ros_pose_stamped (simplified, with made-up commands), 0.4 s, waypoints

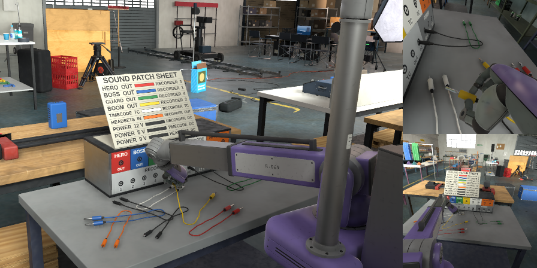R 783 119 58, 45 -1 -90, -31 -94 -15, 0, tips 18 35 105, 19 58 104, 7 33 70, -8 29 65, -17 31 57. Base. Camera -653 910 751, 81 -52 -28, -53 -85 4
pose: {position: {x: 0.7833, y: 0.1187, z: 0.0575}, orientation: {x: -0.959, y: 0.169, z: -0.226, w: 0.037}}
gripper: {position: 0.0000}
thumb: {thumb_x: 0.0181, thumb_y: 0.0351, thumb_z: 0.1045}
index: {index_x: 0.0189, index_y: 0.0585, index_z: 0.1038}
middle: {middle_x: 0.0068, middle_y: 0.0326, middle_z: 0.0703}
ring: {ring_x: -0.0076, ring_y: 0.0288, ring_z: 0.0646}
little: {little_x: -0.0166, little_y: 0.0305, little_z: 0.0570}
base: {forward: 0.0000, left: 0.0000, turn_left: 0.000}

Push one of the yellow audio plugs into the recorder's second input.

pose: {position: {x: 0.8151, y: 0.1887, z: 0.0489}, orientation: {x: -0.967, y: 0.048, z: -0.227, w: 0.108}}
gripper: {position: 0.0002}
thumb: {thumb_x: 0.0190, thumb_y: 0.0461, thumb_z: 0.0982}
index: {index_x: 0.0212, index_y: 0.0477, index_z: 0.0972}
middle: {middle_x: 0.0067, middle_y: 0.0326, middle_z: 0.0702}
ring: {ring_x: -0.0078, ring_y: 0.0290, ring_z: 0.0629}
little: {little_x: -0.0159, little_y: 0.0306, little_z: 0.0578}
base: {forward: 0.0002, left: -0.0002, turn_left: 0.000}
